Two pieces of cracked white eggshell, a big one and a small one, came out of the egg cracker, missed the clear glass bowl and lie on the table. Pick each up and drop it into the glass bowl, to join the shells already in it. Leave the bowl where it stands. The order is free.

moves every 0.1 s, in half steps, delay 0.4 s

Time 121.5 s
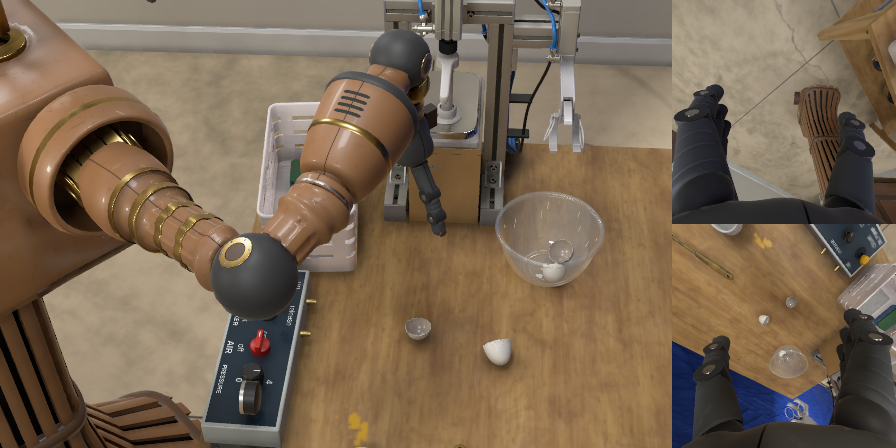C544 R508766535500600500439500579126t500425645i523574647m500574647r477574647e464729465 L387779709500600500561500421126t500576645i523426647m500426647r477426647e317679683

hold
R500496500e500496500 L500496500
R500486500e500486500 L500486500e500486500
R500472500e500474500 L500472500e500474500
R500460500e498456500 L498460500e500462498
R500450500e492434501 L498450500e498456496
R498448500e492432501 L500448500e498454496
R498452500e496444500 L500452500e500456496
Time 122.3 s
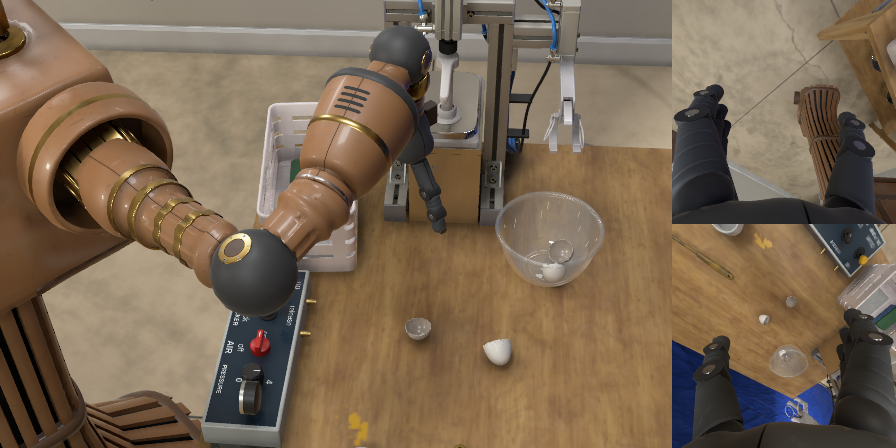C544 R508764535500600500439500579126t500425645i523574647m500574647r477574647e464728465 L388777709500600500561500421126t500576645i523426647m500426647r477426647e317678683

R500458500e498456500 L500458500e500460498
R500462500e502466500 L500464500e500462500
R500460500e500462500 L500460498e500460500
R500460500e500460500 L500460498e500460500
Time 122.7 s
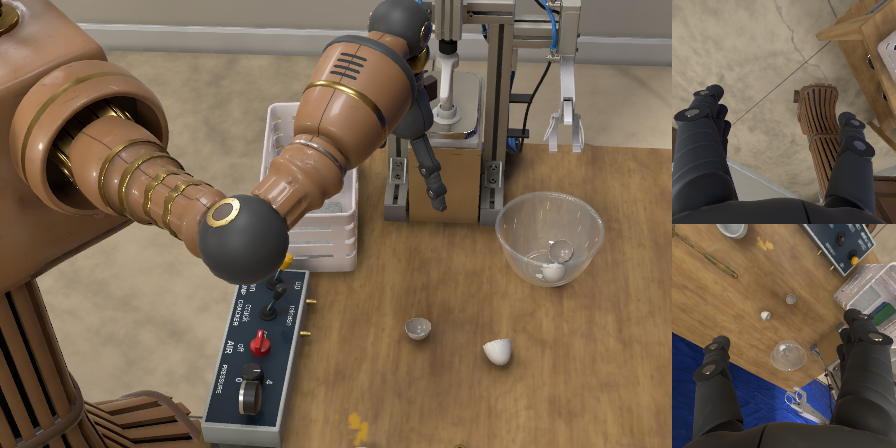C544 R508753535500600500439500579126t500425645i523574647m500574647r477574647e463715465 L387766709500600500561500421126t500576645i523426647m500426647r477426647e317669683

R500462500e502464500 L498462500e500462502
R498458500e500460500 L498460500e500460500
R500458500e500458500 L500458500e500458500
R500460500e502464500 L500458500e500458500
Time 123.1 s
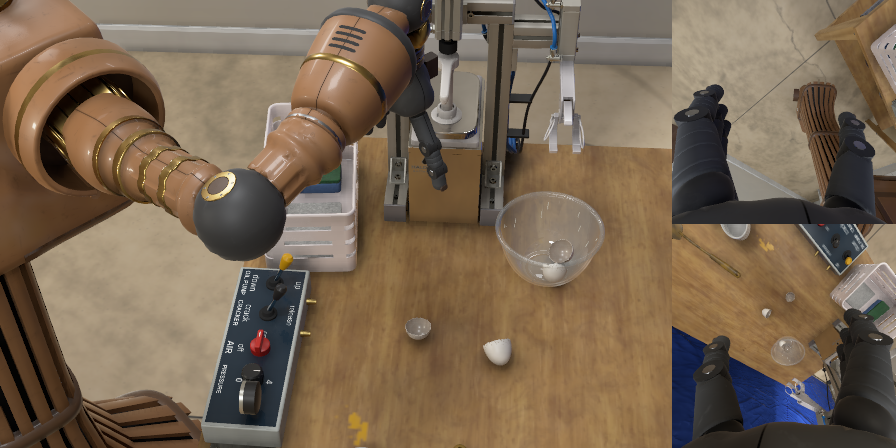C544 R509744535500600500439500579126t500425645i523574647m500574647r477574647e462705465 L388757709500600500561500421126t500576645i523426647m500426647r477426647e317660682

R500466500e508482499 L500466500e502462504
R500476500e512500499 L500478500e503470506
Re506504499
L500498500
